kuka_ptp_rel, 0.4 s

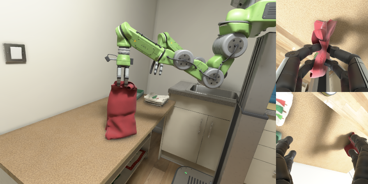R joints -24 4 93 29 119 163 13, 497 38 316, 4 22 -97, -56 81 16, 125, tips 18 -71 147, 18 70 147, -18 71 147, -18 -70 147. L joints 26 19 84 12 107 157 -149, 524 432 287, -4 5 -100, 60 -80 -7, 3, tips 18 11 145, 18 -8 144, -18 -10 145, -18 8 144. Torso joints 740. Base. Camera 121 1049 466, 43 -86 -28, -88 -47 10

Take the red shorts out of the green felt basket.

R: PTP_REL {A1 -0.03, A2 0.06, A3 -0.01, A4 -0.05, A5 -0.03, A6 0.01, A7 0.01}
R: GRIP(124.7)
L: PTP_REL {A1 -4.69, A2 -2.86, A3 -2.91, A4 2.67, A5 7.22, A6 -8.41, A7 9.41}
L: GRIP(0.0)
